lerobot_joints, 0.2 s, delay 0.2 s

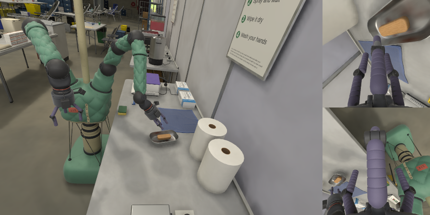R joints -31 51 -2 72 -18 70 39, 571 104 261, 0 0 -100, 0 -100 0, 102. L joints 33 12 28 100 86 -48 -130, 398 590 132, -1 66 -75, 13 -75 -65, 41. Torso joints 168. Camera 1212 427 759, -84 14 -52, 8 99 14
{"right_j1.pos": -31.1, "right_j2.pos": 51.2, "right_j3.pos": -1.8, "right_j4.pos": 72.1, "right_j5.pos": -18.2, "right_j6.pos": 70.0, "right_j7.pos": 39.0, "right_grip.pos": 100, "left_j1.pos": 33.0, "left_j2.pos": 11.5, "left_j3.pos": 27.7, "left_j4.pos": 100.5, "left_j5.pos": 86.3, "left_j6.pos": -47.9, "left_j7.pos": -130.3, "left_grip.pos": 40, "t1.pos": 168.0}

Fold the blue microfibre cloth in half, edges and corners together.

{"right_j1.pos": -31.0, "right_j2.pos": 51.3, "right_j3.pos": -1.8, "right_j4.pos": 72.1, "right_j5.pos": -18.2, "right_j6.pos": 70.0, "right_j7.pos": 39.0, "right_grip.pos": 100, "left_j1.pos": 49.8, "left_j2.pos": -5.4, "left_j3.pos": 40.6, "left_j4.pos": 100.6, "left_j5.pos": 55.4, "left_j6.pos": -10.4, "left_j7.pos": -110.9, "left_grip.pos": 40, "t1.pos": 168.0}
